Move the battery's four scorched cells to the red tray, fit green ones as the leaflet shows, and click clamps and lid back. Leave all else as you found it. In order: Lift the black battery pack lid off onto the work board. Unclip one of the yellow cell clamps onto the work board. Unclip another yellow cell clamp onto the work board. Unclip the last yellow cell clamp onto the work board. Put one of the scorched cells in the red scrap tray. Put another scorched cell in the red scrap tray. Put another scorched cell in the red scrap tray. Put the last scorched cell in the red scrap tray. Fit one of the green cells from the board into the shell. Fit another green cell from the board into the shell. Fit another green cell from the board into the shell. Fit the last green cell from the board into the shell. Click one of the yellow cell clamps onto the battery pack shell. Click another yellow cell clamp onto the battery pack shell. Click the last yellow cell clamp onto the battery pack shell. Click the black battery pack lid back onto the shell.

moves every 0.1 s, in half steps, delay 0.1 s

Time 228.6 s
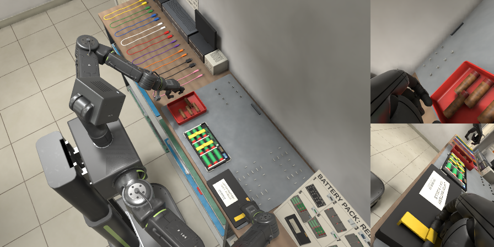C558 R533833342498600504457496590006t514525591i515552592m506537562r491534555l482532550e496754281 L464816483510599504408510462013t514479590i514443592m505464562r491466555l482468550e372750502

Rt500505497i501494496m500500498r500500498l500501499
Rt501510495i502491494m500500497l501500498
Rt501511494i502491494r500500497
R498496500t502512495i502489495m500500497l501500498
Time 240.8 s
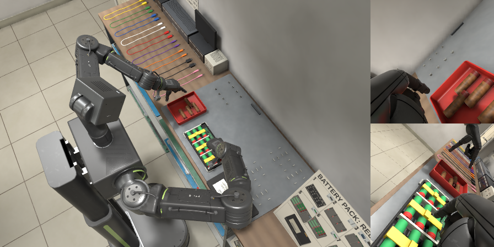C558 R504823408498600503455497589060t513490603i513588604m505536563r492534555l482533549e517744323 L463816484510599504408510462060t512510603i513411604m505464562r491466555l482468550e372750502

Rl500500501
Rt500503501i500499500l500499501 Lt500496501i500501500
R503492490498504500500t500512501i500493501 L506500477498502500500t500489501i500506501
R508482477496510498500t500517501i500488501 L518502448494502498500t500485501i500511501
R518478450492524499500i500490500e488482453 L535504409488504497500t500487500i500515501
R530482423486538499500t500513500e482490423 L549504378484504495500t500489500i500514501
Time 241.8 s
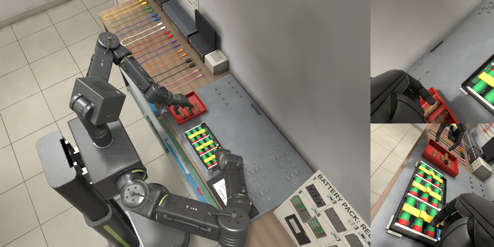C558 R511820391497600493483507598022t513517604i513567605m505537563r492534555l482533550e512742307 L474818458512599492407508464022t513484605i513435605m505464562r491466555l482468550e394750505

R563502349487578519500t500501500i500495500 L563504329475508494500t500497499i500506499m500500499r500500499l500499499
R562502345496580522500t500502500i500495500 L563502331475508494500t500499500i500503500m500499500r500501500l500499500
R562502343508580523500i500497499 L565504333475508494500t500496500i500505500
R562500341520580525500t500499500i500499500 L566504335475506494500t500497500m500500501r500500501e636554415
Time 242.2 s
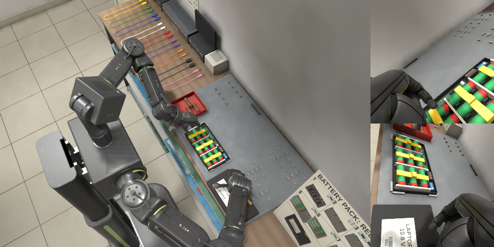C558 R520820367483598491523513596014t513521604i513559605m506537563r492534555l482533550e501747286 L484819431514597480406507466016t513481604i513441605m505463562r491466555l482467550e420755499

R560500341530578522500t500502500i500497500 L568504334477506494500t500496499i500504499r500499500l501500500e627550408
R560500343537576517500t501510498i501490498m500500498r500500499l501500499 L566504335477506494500t499500500i499500500e617548397
R553508358537568513500t500501500i500499500m499500500r499500500l501500500 L561512349480506496500t500499500i500502500e597548398
R543522378533558508500 L552524368480504496500t501495499i501505499m500500498r500500499l500500499e573552406
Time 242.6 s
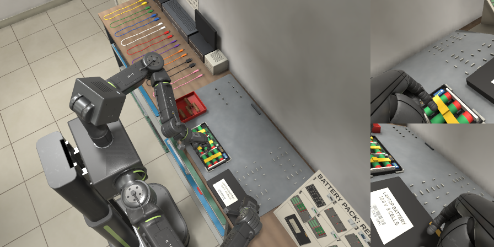C558 R529820344472595516560504580006t513526604i513553604m506537562r492533555l482533550e482752270 L495819405515594468405505469012t512478604i513444605m505464562r491466555l482467550e441763485

R530536414524540504500i499505501m500500501r500500501 L539536405t500500501i500499500m500500499r500501500l500501500
R514542451 L522546446490502497500i500498500m500499500
R506536477 L510540479t500502501m500500501r500500501
hold
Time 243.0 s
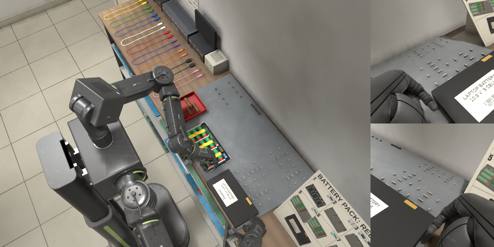C558 R534825331475591535575496566012t513522604i513557605m505537563r492533556l482533550e472754265 L501825389516591461405503470012t512478605i513444605m505463562r492467555l482468550e451770472

R498508498500502500500
hold
hold
hold
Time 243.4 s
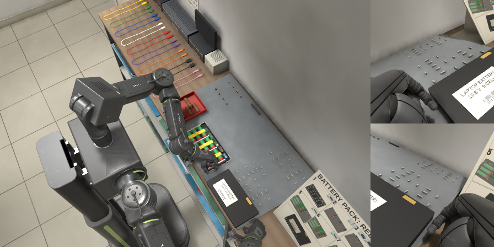C558 R534827331476590535576496565012t513522604i513557605m505537563r492533556l482533550e473755265 L501827389516590460405504470011t513478605i513443605m505464562r492466556l482468550e450773471

hold
hold
R496498502
R496498504 L496500504
R496498506
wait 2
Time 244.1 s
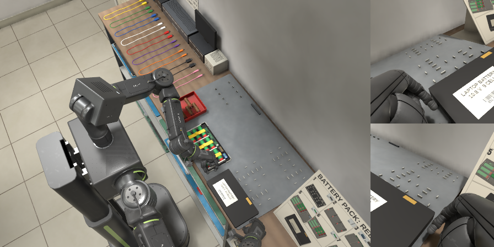C558 R534827331475590535576496565012t513522604i513557605m505537563r492533556l482533550e473755265 L501827390516590460405504470011t513478605i513443605m505464562r492466556l482468550e450773471

hold
hold
R496514500 L500514500
R494530502 L502530498
R494544502 L502544496e501524484
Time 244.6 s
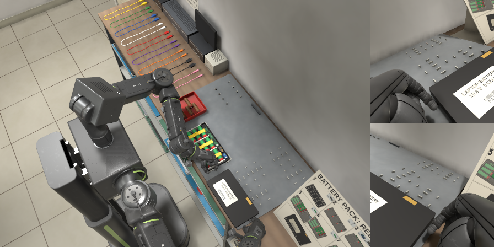C558 R534828331475590535576496565012t513522604i513557605m505537563r492533556l482533550e473754265 L501828390516590460405504470011t513478605i513443605m505464562r492466556l482468550e450773471

R494546504498500500500 L502546494502500500500
R492534507 L503534492
R491518511 L505518488
R487506515 L507506483
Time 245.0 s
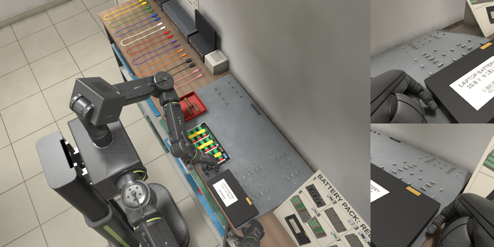C558 R534835332475590535576496565012t513522604i513557605m505537563r492533556l483533550e477754267 L502834389516591461405504470012t513478605i513443605m505464562r492466556l482468550e450777469

R487498517 L507498483
R489484515e500494498 L505486488
R491472511e491494493 L503472492i500499501
R491458509i500502501e487490489 L501458492498500498500
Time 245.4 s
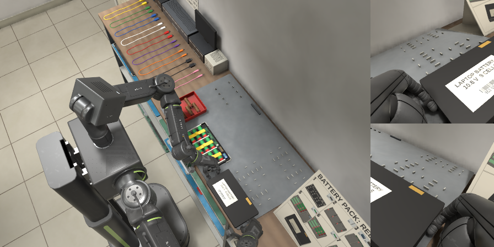C558 R533835333476591534576496564011t513522604i513555605m505537562r492533556l483533550e477754267 L503835387516591461405504470010t513478605i513445604m505464562r492466556l482468550e451778467

R489452509i500503501 L499450492i500496502
R491450509i500504501 L499448492
R491452511i500505501 L501452492i500495501e510474501
R491466511i500506502 L501466492i500495501e510478497
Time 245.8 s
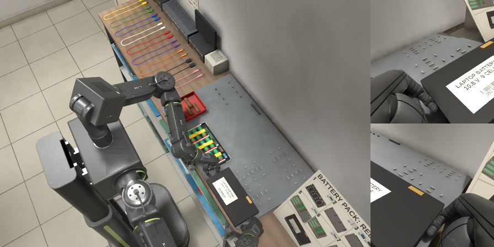C558 R533829333476591534577496564010t513522604i513553604m505536562r492533556l483533550e474753265 L503829387517591462405504469010t513478605i513446605m505464562r492466556l482468550e452775468

hold
Ri500506502 Li500495501
Ri500506501 L499494490
hold
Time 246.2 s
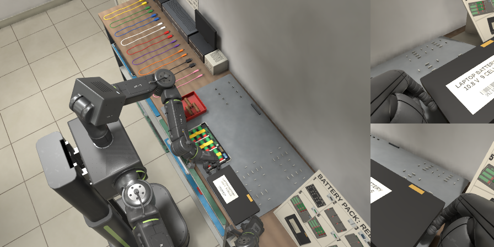C558 R533825333476591534577496564011t513522604i512555606m505536562r492533556l483533550e472752265 L504825387517591462405504468011t513478605i512444606m505464562r492466556l482468550e453772468

Li501496500
R489498515i501506501 L498498494
R483498535 L491498515
R472496560500496504500 L481498540498504500500
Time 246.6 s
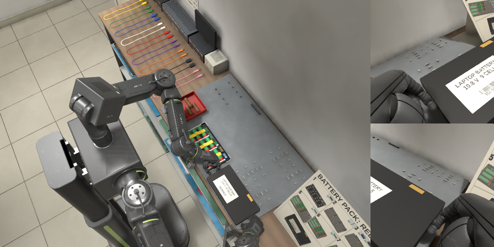C558 R532825333476591534577496564012t513522604i512556606m505537562r492533556l483533550e472752265 L503825388517591462405504468012t513478605i512443605m505464562r492466556l482468550e453772468

R463496587 L471498564496504502500e458486559
R454496604500496506500 L464496581e445480572
R450496612500496506500 L461496589494502504500e436476577
R447496614500496506500 L459496593i501496501e426476578
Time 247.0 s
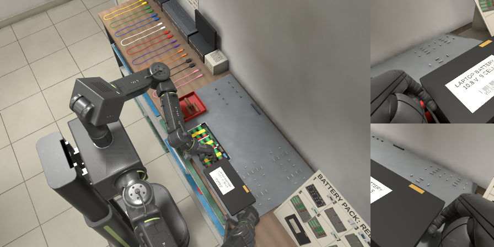C558 R529824344475591533577498564012t513522604i512557606m505537563r492533556l483533550e476752266 L499824398516591461405503468012t513478605i512443605m505464562r492466556l482468550e447770477

R447496616500496506500i502504500 L459496593494502504500e419474574
R449496618500496506500 L457496594496504504500e413470573
R449496620500496506500 L457496596496504504500e409468567
R451498620 L457496596496504504500i502496502e406464561
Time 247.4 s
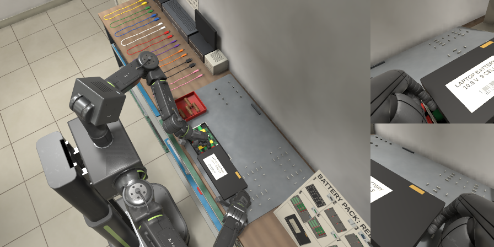C558 R522824360472590532577501564012t513522604i512556605m505537563r492533556l483533550e483753271 L493824414513591460405500468012t513478605i512443605m505464562r492466556l482468550e435766489

R449498620500496504500 L457494596494504504500
R449498618500496504500 L457494594494504504500
R449498616500496506500i502505502 L457494594494504504500i502497501
R451498616500498506500 L457496592
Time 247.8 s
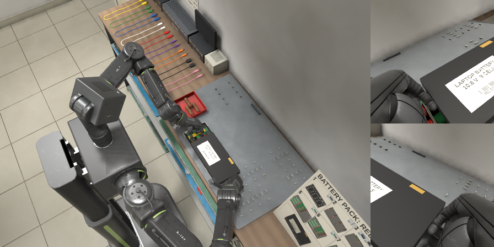C558 R516824377469590530576504565012t513522604i512556605m505537563r492533556l483533550e494755279 L486824431511590459405496468012t513478605i512442606m506464562r492466556l482468550e419761499

R450498612500498506500 L459496589494502504500i502498501e408464525
R454502604499498508500e561522592 L462500583494502506500
R462510581497496512500 L472510560491502511500i503498500
R474518554495496516500 L484518533489504515500
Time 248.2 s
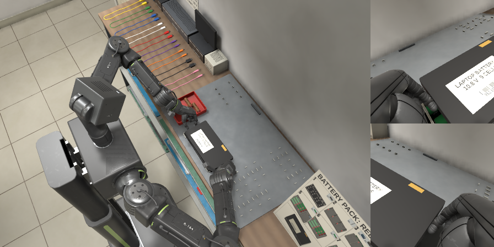C558 R510825392466590529576508564012t513522604i512558606m505537562r492533556l483533550e504759291 L480824446508590457406493467011t513478605i512444606m506464562r492466556l482468550e403755504

R482518529i503503501 L495516510
Li502495501
Ri503502501 Li502494501
R491500509502498502500 Li502493501
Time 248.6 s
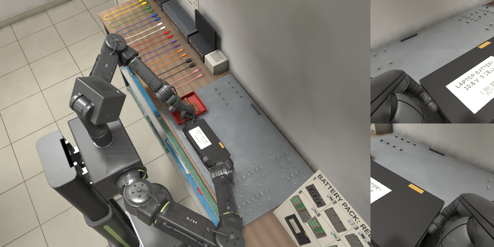C558 R508827396461588526575515564013t513522604i512558606m505537562r492533556l483533550e508760298 L478826450502589454406486468010t513478605i513446605m505464562r492466556l482468550e400752504

hold
Ri503502500 Li503493502
hold
R493498509502496502500 Li503494502
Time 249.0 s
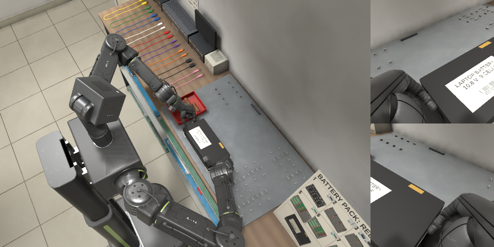C558 R508827396461588526576515564012t513522604i512556605m505536562r492533556l483533550e508760298 L478826450502589454406485468012t513478605i512443605m505464562r492466556l482468550e401752504

hold
L503500488i503496501
R490502507504500496500 L505508490498506494500i503497501
R488506505504502494500i503505502 L509514489497508492500
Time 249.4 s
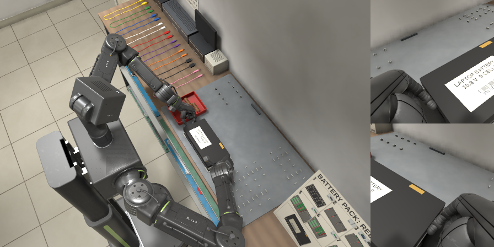C558 R508827396460588526575515564011t513522604i513555605m505536562r492533556l483533550e508760299 L478826450502589454406485468013t513478605i512441606m505464562r492466556l482468550e401752504

R488512505504504494500 L509518489497508492500i504498501
R488514505 L507518489
R490514507 L505516488i504499501
R490512507i503505501 L503514488
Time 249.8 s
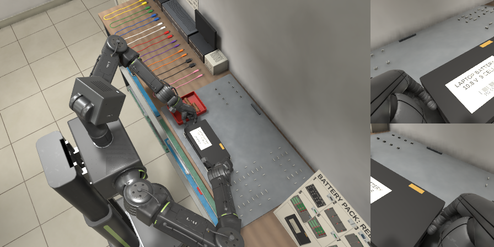C558 R508829396464589527578513562012t513522604i512556605m505536562r492533556l483533550e507762298 L479829450503589454405488470012t513478605i512442606m505464562r492466556l482468550e401754504

R493508509 L503510490500504496500
R495504510504496498500 L505506490i504498500
R497502512i504504501 L505504492500504496500
R497502510504496496500 L507502491500504494500
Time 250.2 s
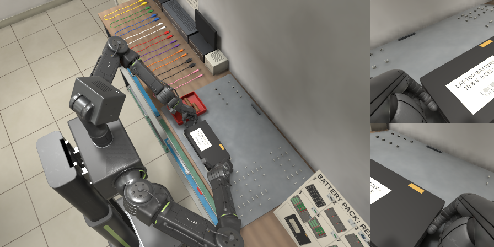C558 R508831396464589527578512562012t513522604i512557605m505536562r492533556l483533550e507763298 L480831450504589454405489470011t513478605i513445605m505464562r492466556l482468550e401756504

R495504510506496496500 L505502490502504494500i503495501
R493504509506498494500 L505502490501504492500
R491506509507498491500 L501504488503502490500i502492502
R490506507507498491500 L499506488503502490500
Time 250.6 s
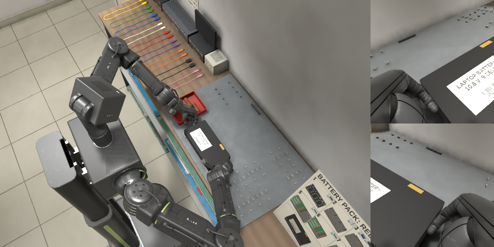C558 R509832396467590528578509562011t513522604i513556605m505536562r492533556l483533550e507764298 L480832451506589456405492471010t513478605i514447604m505464562r492466556l482468550e401757504

R488506507508496493500 L499506486i502490503
R490504507i503506501 L499506486i502490503
R490504507 Li502489503
Li502489502
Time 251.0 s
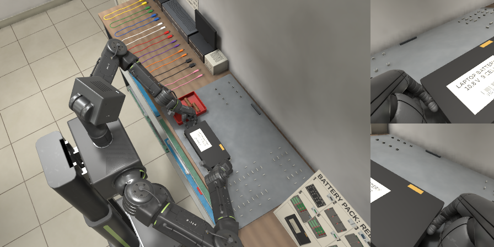C558 R509833396471591531578504562011t513522604i513555605m505536562r492533556l483533550e506765297 L480833451509590458405496470010t513478605i513446605m505464562r492466556l482468550e400759504

R491502509 L501504488498504498500i502489502
R491502509i503507502 Li502488502
hold
Li502487502
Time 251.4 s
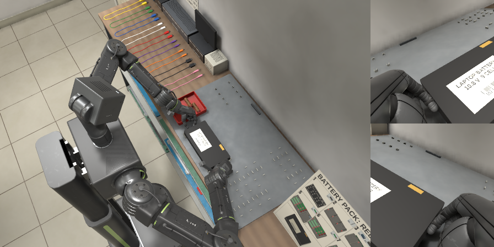C558 R509833396471590531578504563011t513522604i513556605m505537562r492533556l483533550e506766297 L480833451510590457405496470010t513478605i513446605m505464562r492466556l482468550e399760504

hold
Ri503507502 Li501487502
Li501486502
R494502502 L500502494
R498500496i503508502 L496502500
R501500492 L492500507i502486502
R505496488i502507501 L491496511i501486501
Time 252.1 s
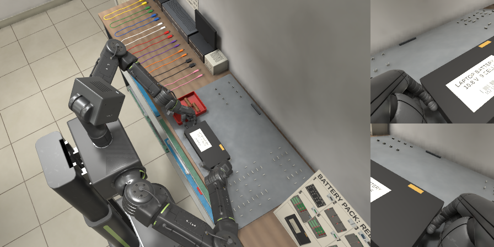C558 R508833395470590531578504563012t513522604i514557606m505537562r492533556l483533550e506766296 L479833451510590457404496471012t513478605i513443606m505464562r492466556l482468550e399760504

R505482488502498498500i502506501 L491482513502500496500i501490500
R503468492504500496500i501503500 L493466509504498494500i501496500
R499460510505508492500i498496499 L504458498505490492500i499509499
R500462528507516489500i497494498 L519460489507482489500i499511499
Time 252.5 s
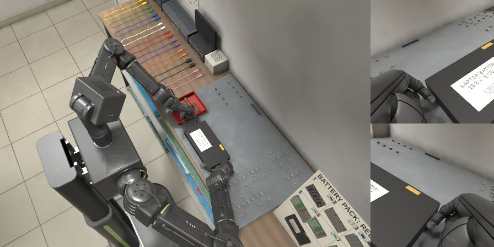C558 R509830394471590532577502564015t513522604i516563607m505537562r492533556l483533550e505764294 L478830452511590458404498471018t513478605i514431607m505464562r492466556l482468550e396759504

R502476550509524487500 L538474477507474487500i499511499
R505488560509530487500e520538553 L550486474505470486500i499505499e555532490
R504502554507526489500i499499500 L546500476503474488500
R503510540506520494500 L535510481503480490500
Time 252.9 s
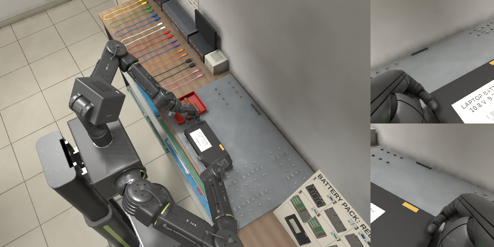C558 R510827401481590538584495554012t513522604i513557605m505537562r492533556l483533550e506767298 L484826450522590463409505459012t513478605i513443605m505464562r492466556l482468550e399761503

R502516522504512496500 L519516489
R499516510i500499500 L508516493
R498514502 L504512498
R500510500 L502510500
